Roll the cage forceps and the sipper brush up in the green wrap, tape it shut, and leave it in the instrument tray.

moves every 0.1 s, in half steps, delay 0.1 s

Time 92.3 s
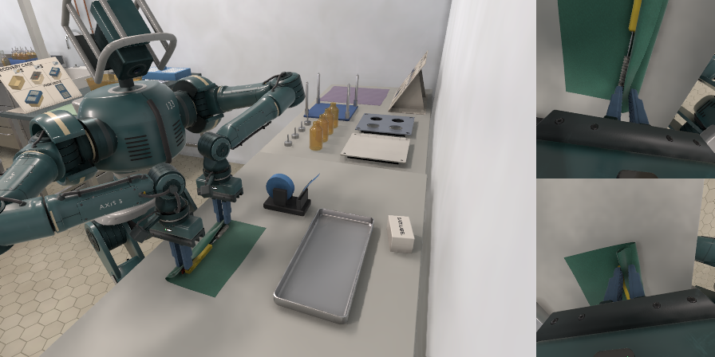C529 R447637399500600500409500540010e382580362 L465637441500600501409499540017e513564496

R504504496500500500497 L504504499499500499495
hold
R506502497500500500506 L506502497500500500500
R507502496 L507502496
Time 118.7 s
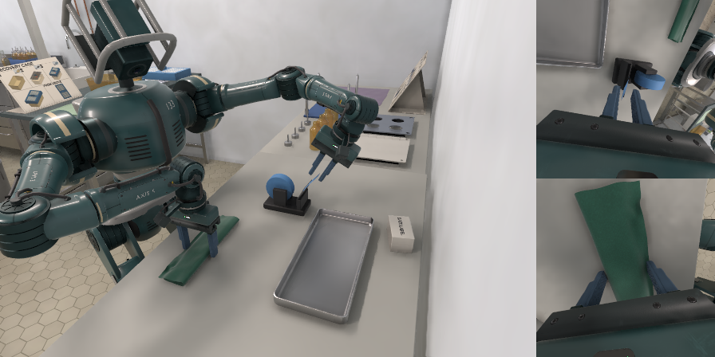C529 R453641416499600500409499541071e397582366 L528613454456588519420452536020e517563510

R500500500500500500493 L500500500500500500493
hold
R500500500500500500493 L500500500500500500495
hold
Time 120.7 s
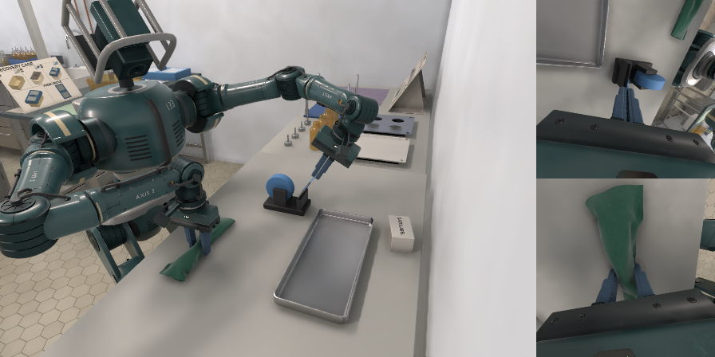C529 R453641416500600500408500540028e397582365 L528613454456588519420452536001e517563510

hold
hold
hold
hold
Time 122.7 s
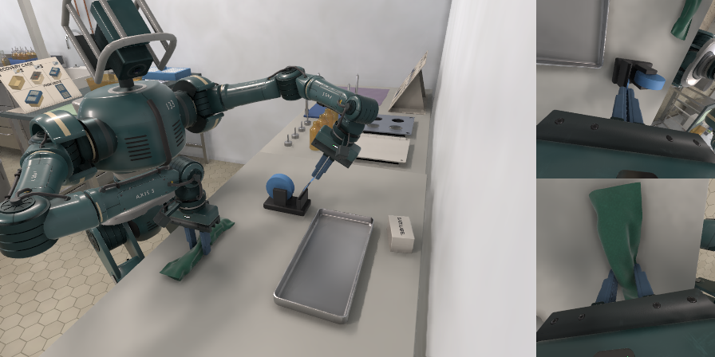C529 R453641416500600500409500541028e397582366 L528613454456588519420452536001e517563510

hold
hold
hold
hold
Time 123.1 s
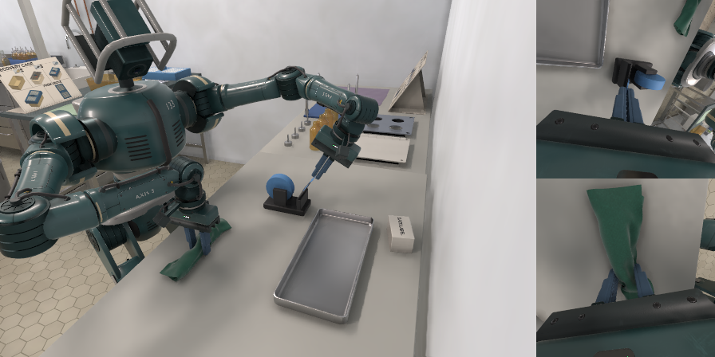C529 R453641416500600500409501541028e397582365 L528613454456588519420452536001e517563510

hold
hold
hold
R499498501 L494496503496500490500
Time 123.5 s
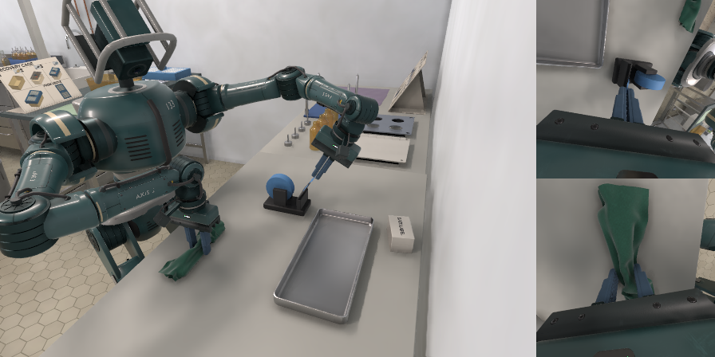C529 R453640416500600500409500541028e397582365 L528613454456588519420452536001e517563510

R499496501 L490492504492500480500
R499494501501500501504 L487488506488500475500
R500492500 L487490506488498475500
R501492499 L488490505488498475500
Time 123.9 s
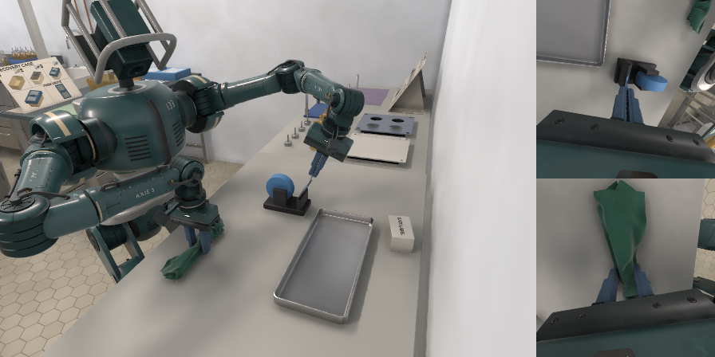C529 R453639416500600500409499541027e397581366 L526611455470595513414468538001e518558519

R500492500 L488488505488500475500
R499490501500500500504 L486488505490500477500
R499486501 L486488505491500478500
R500482500 L484486506491500481500
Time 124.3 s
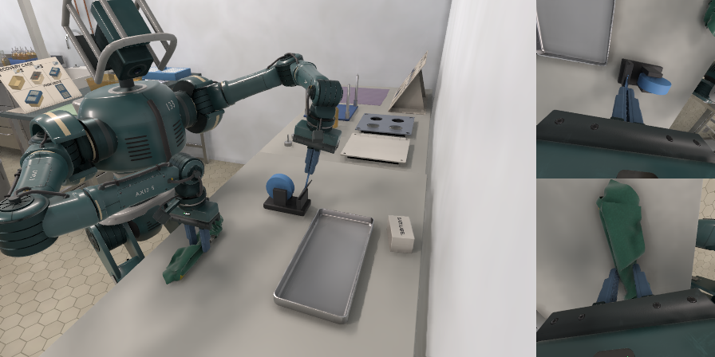C529 R453637416499600501409499541025e397580365 L523610456488599506409487540001e517555527

R500480500 L484484506490502483500
R500480500 L485482508491500484500e493480525
R501480501499500496493 L485478508491500484500
R499488501499500499500 L491478505496500490500
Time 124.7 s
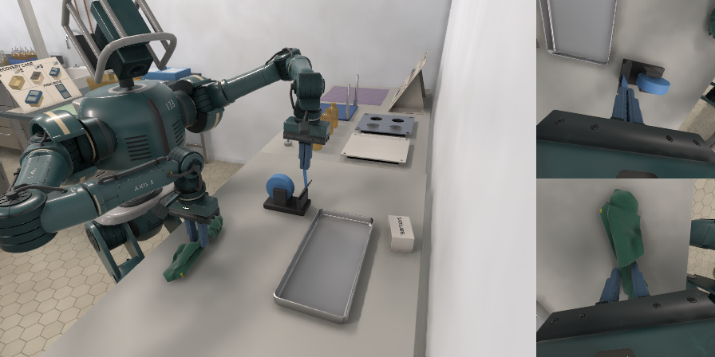C529 R453634416500600501409499540013e397578365 L520606457498600500408498540001e516552533

R501488499500500500496 L494470503
R501486499 L496464504
R500486500500500500497 L496466504
R500490500 L497480503
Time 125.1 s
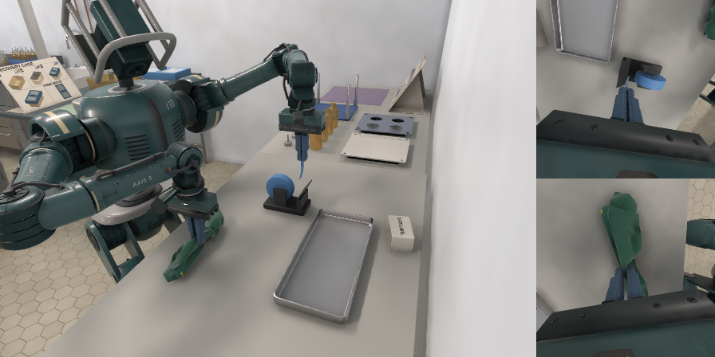C529 R453631416500600501409499541002e397577365 L519600458500600500409500541001e515549534

R500496500500500500497 L499492501
hold
hold
R500500500500500500504
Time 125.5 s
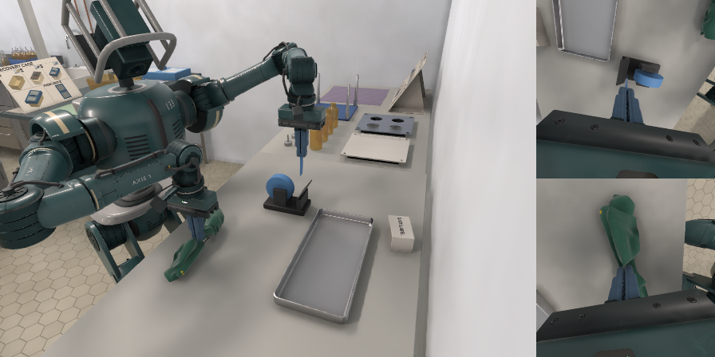C529 R453631416500600501409499541002e397577365 L519599458500600500409500541001e515549534

hold
hold
hold
hold
hold
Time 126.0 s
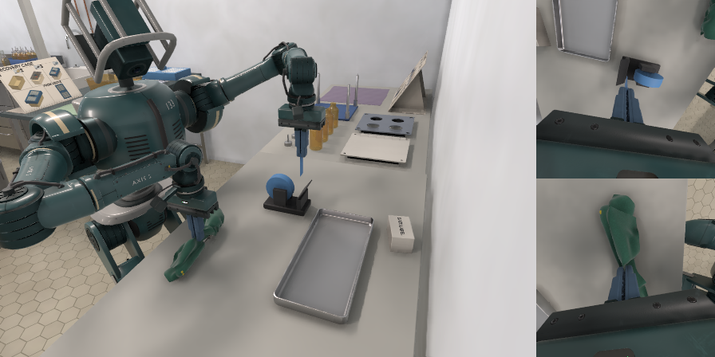C529 R453631416500600501409499541002e397577365 L519599458500600500409500541001e515549534

hold
hold
hold
hold
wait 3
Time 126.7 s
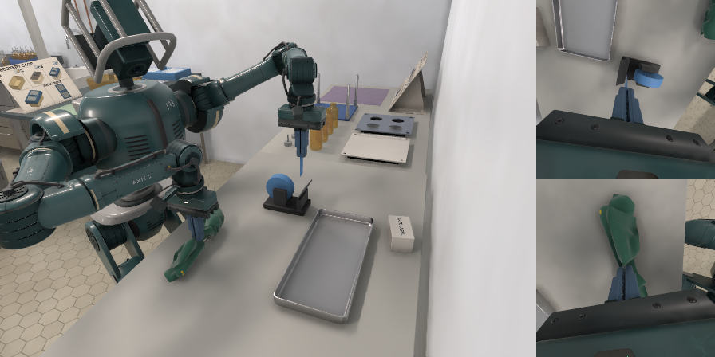C529 R453631416500600501409499541002e397577365 L519599458500600500409500541001e515549534

hold
hold
hold
hold
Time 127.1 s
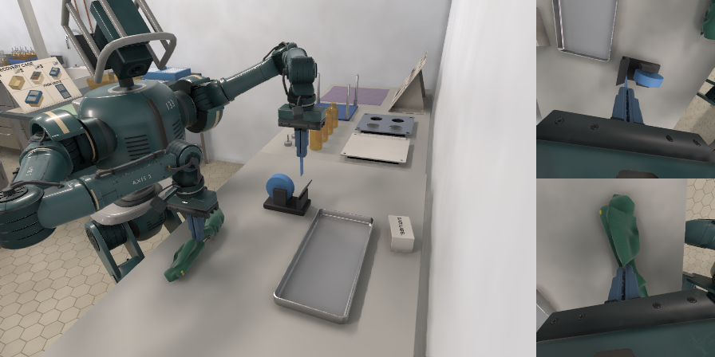C529 R453631416500600501409499541002e397577365 L519599458500600500409500541001e515549534

hold
hold
hold
hold
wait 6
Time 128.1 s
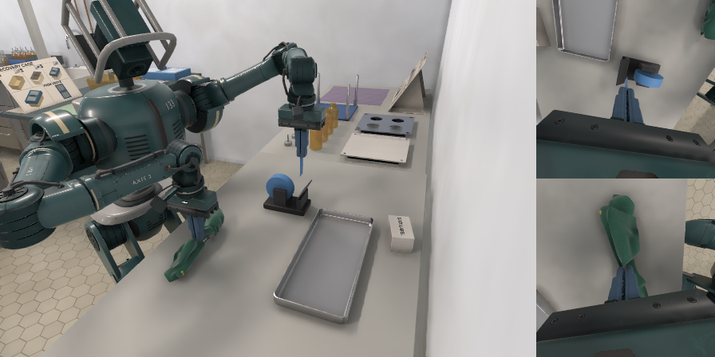C529 R453631416500600501409499541002e397577365 L519599458500600500409500541001e515549534

hold
hold
hold
hold
hold
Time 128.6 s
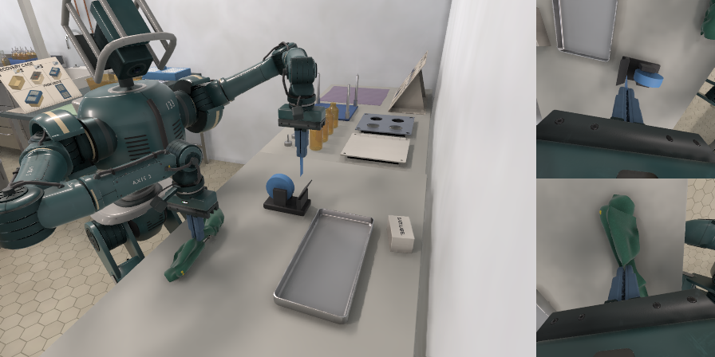C529 R453631416500600501409499541002e397577365 L519599458500600500409500541001e515549534

hold
hold
hold
hold
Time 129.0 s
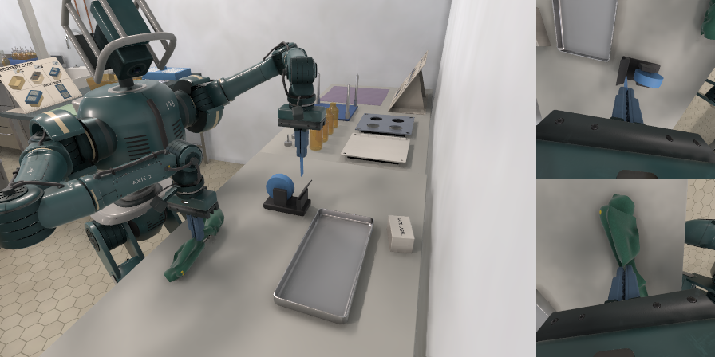C529 R453631416500600501409499541002e397577365 L519599458500600500409500541001e515549534

hold
hold
hold
hold
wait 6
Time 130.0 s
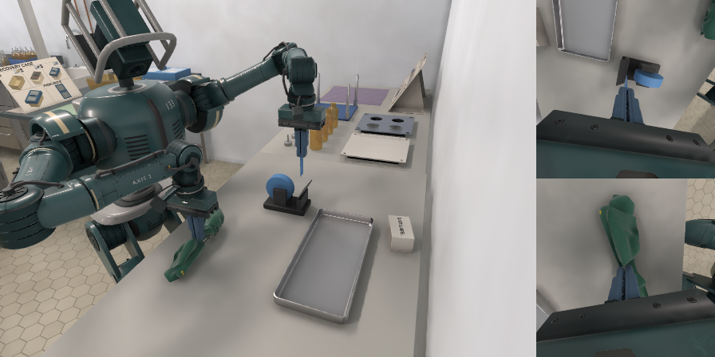C529 R453631416500600501409499541002e397577365 L519599458500600500409500541001e515549534

hold
hold
hold
hold
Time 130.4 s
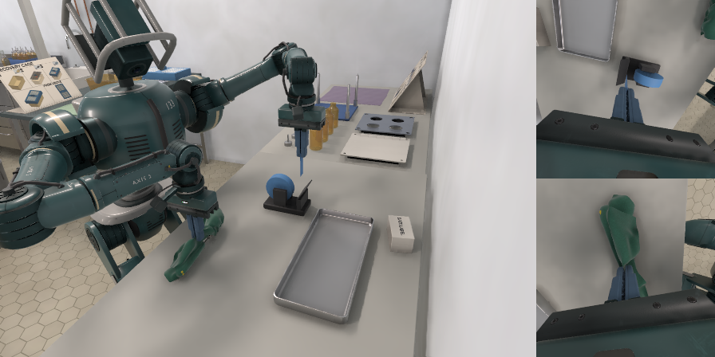C529 R453631416500600501409499541002e397577365 L519599458500600500409500541001e515549534

hold
hold
hold
hold
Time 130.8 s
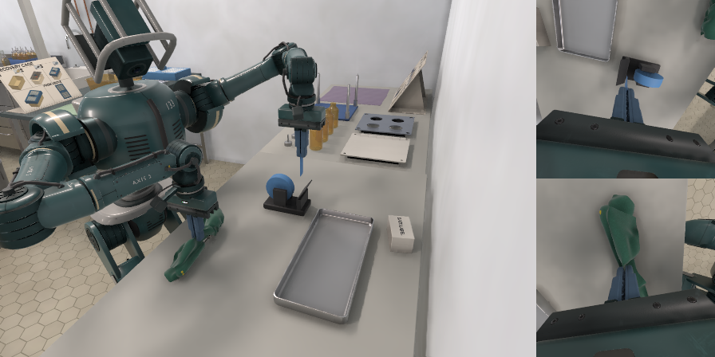C529 R453631416500600501409499541002e397577365 L519599458500600500409500541001e515549534

hold
hold
hold
hold
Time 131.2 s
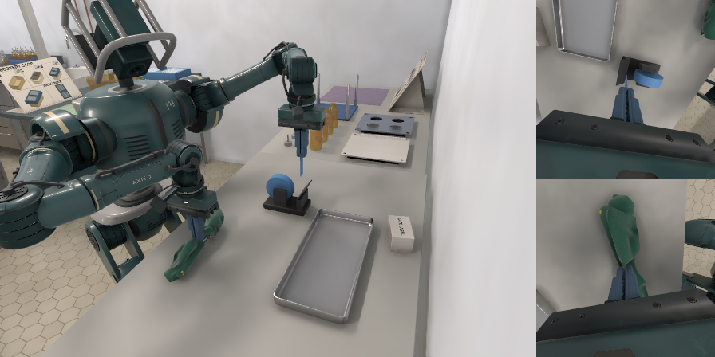C529 R453631416500600501409499541002e397577365 L519599458500600500409500541001e515549534

hold
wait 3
R499508499500500500508
R499516499
R499520499
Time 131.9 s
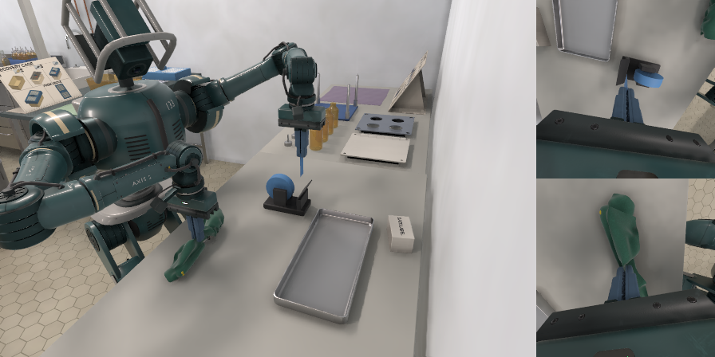C529 R453632416500600501409499540002e397578365 L519599458500600500409500541001e515549534

R500518500
R500518500
R500518500500500500533
R500512500
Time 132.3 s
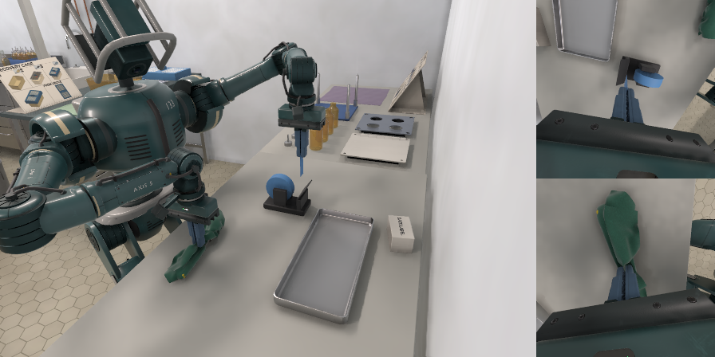C529 R453636416500600501409499540011e397580365 L519599458500600500409500541001e515549534

hold
hold
hold
hold
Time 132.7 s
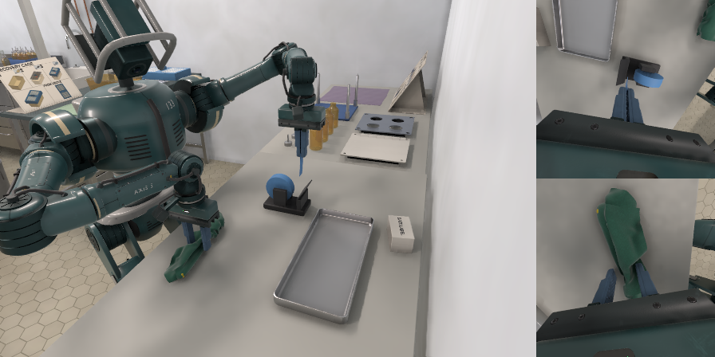C529 R453637416500600501409499540035e397580365 L519599458500600500409500541001e515549534

R500496500500500500507
R500484500
R501468499500500500515
R501460499e501472501
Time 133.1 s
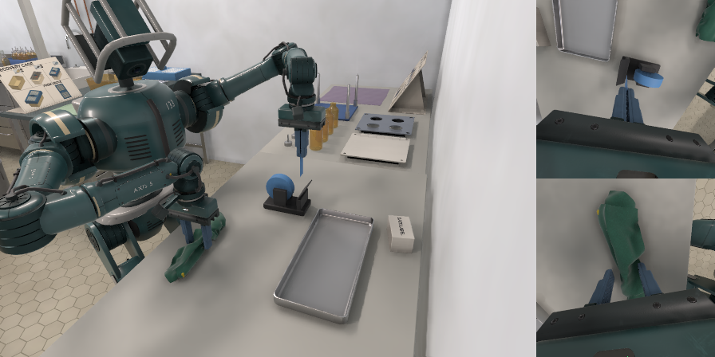C529 R453633416500600501409500540050e397579365 L519599458500600500409500541001e515549534

R500458500500500500513
R500460500
R500462500500500500517
R500462500
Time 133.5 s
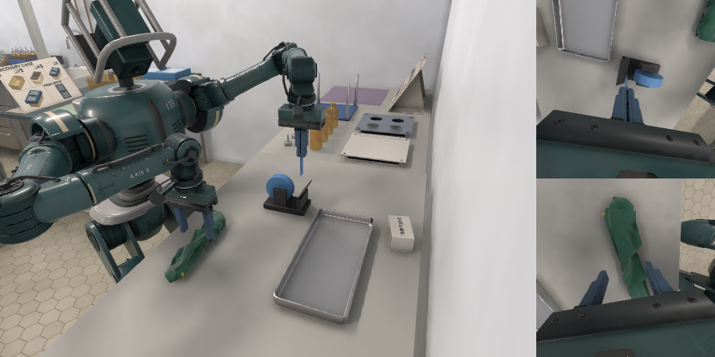C529 R453625415500600500409500540072e397574365 L519599458500600500409500541001e515549534

R499462501500500500518
R499462501
R499466501
R500478500
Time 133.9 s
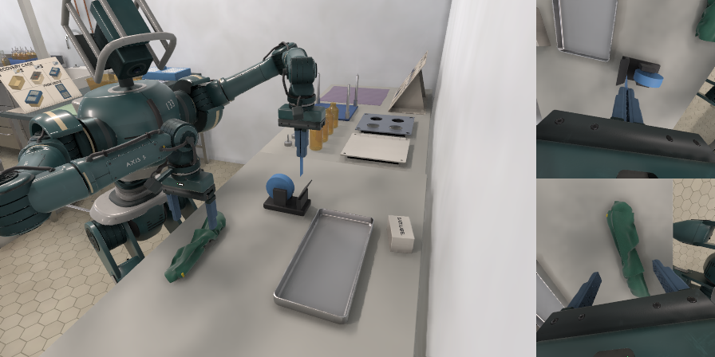C529 R453617416500600500409500541090e397570366 L519599458500600500409500541001e515549534

R500492500
hold
hold
R507506496504500507500
R514512495506500516500
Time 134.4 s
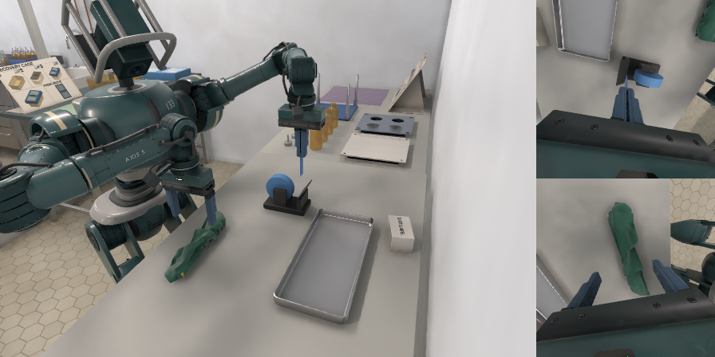C529 R453616416500600501409499540090e398570366 L519599458500600500409500541001e515549534

R519518491509500522500
R522520488510500523500
R526520487513500529500
R529522487514500530500
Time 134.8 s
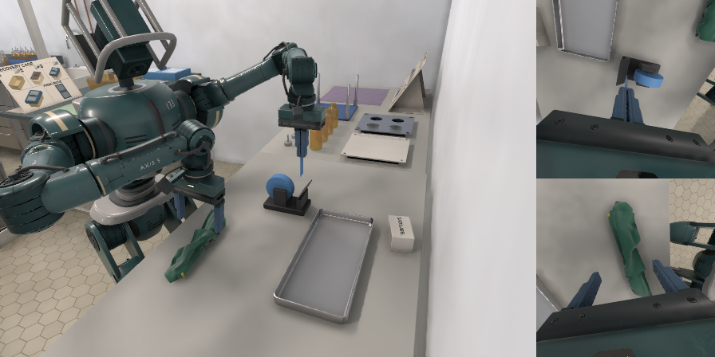C529 R457620414484598508410482540090e405573369 L519599458500600500409500541001e515549534

R530522486514500530500e548502526
R529522484514500530500e548492529
R529518484513500529500e554490535
R526518487510500526500e548494535
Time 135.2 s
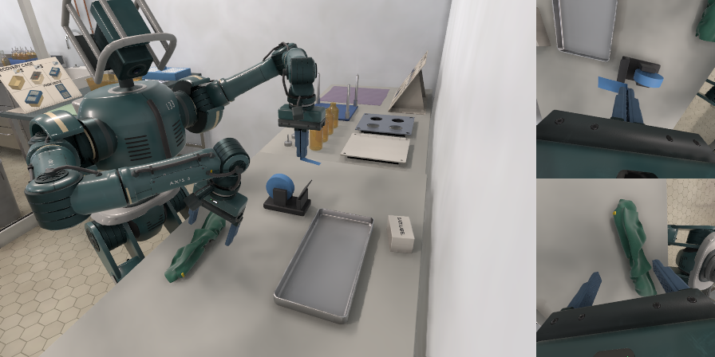C529 R463624411462591518417458537090e415573375 L519599458500600500409500541001e515549534

R522516488509500522500e545496535
R517512490508500517500e535494530
R510508493504500510500e520496519
hold
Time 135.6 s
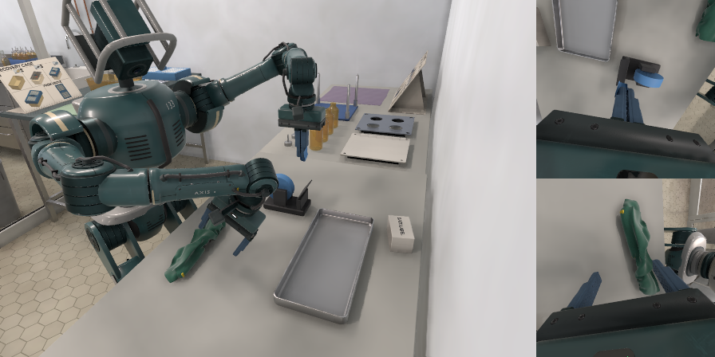C529 R467627408449583523425444533090e423572381 L519599458500600500409500541001e515549534

hold
hold
R507490505508502490497
R517482509515504481500
